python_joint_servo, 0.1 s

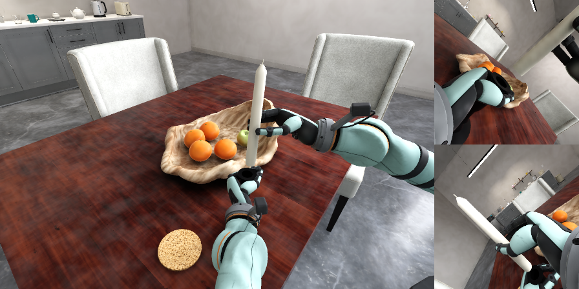R joints 56 -9 -49 82 -163 22 -86, 400 328 286, -31 95 2, 95 31 5, 15, tips 13 22 104, 18 50 105, 3 50 105. L joints -18 36 2 123 75 -2 53, 425 306 153, 65 -76 4, -76 -64 4, 0, tips 11 -35 104, 16 -40 105, 3 -40 104. Torso joints 224. Camera 39 430 496, 82 -7 -56, -8 -100 0
right.servo_j([0.984, -0.153, -0.863, 1.431, -2.842, 0.391, -1.508])
right.gripper.move(0.015)
right.move_thumb(0.013, 0.022, 0.104)
right.move_index(0.018, 0.050, 0.105)
right.move_middle(0.003, 0.050, 0.105)
left.servo_j([-0.320, 0.634, 0.039, 2.139, 1.317, -0.029, 0.933])
left.gripper.move(0.000)
left.move_thumb(0.011, -0.035, 0.104)
left.move_index(0.016, -0.040, 0.105)
left.move_middle(0.003, -0.040, 0.104)
torso.move(0.224)

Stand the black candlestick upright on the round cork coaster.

right.servo_j([0.984, -0.157, -0.867, 1.413, -2.835, 0.374, -1.508])
right.gripper.move(0.000)
right.move_thumb(0.013, 0.032, 0.102)
right.move_index(0.018, 0.045, 0.104)
right.move_middle(0.003, 0.046, 0.103)
left.servo_j([-0.322, 0.630, 0.044, 2.140, 1.317, -0.039, 0.935])
left.move_thumb(0.015, -0.046, 0.100)
left.move_index(0.016, -0.029, 0.100)
left.move_middle(0.004, -0.038, 0.103)
